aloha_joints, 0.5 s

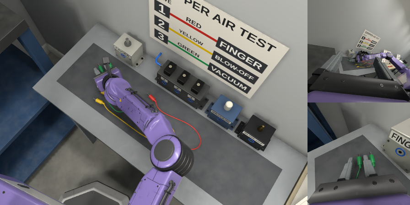R joints 99 10 58 81 53 12 51, 614 128 22, 48 68 -56, 82 -57 0, 30. L joints 170 6 -77 114 145 -160 138, 322 458 366, 72 -69 -7, -64 -71 30, 94. Torso joints 721. Camera 206 -293 1010, 34 16 -93, 42 -91 0
[2.971, 0.106, -1.341, 1.995, 2.539, -2.785, 2.413, 1.00, 1.736, 0.173, 1.014, 1.407, 0.923, 0.205, 0.898, 0.32, 0.721]

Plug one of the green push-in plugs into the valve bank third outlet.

[2.972, 0.107, -1.341, 1.994, 2.539, -2.785, 2.414, 1.00, 1.722, 0.166, 1.016, 1.391, 0.921, 0.199, 0.899, 0.32, 0.721]
